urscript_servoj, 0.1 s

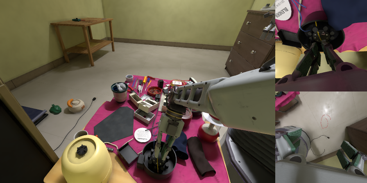R joints 63 78 -61 119 -94 95 -140, 465 -365 382, 0 0 -100, 0 -100 0, 112. L joints 23 78 -65 103 48 -84 -3, 316 577 85, -27 50 -82, -67 -71 -21, 15. Torso joints 42. Camera 128 787 567, 71 -40 -58, -48 -88 0
servoj([1.0943, 1.3637, -1.0628, 2.0839, -1.6347, 1.6517, -2.4478]) # right
rq_move(0) # right
servoj([0.3957, 1.3606, -1.1388, 1.7967, 0.8385, -1.4637, -0.0480]) # left
rq_move(221) # left
set_torso([0.042])

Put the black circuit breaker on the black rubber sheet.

servoj([0.4052, 1.4069, -1.1215, 1.8491, 0.8670, -1.4879, -0.0534]) # left
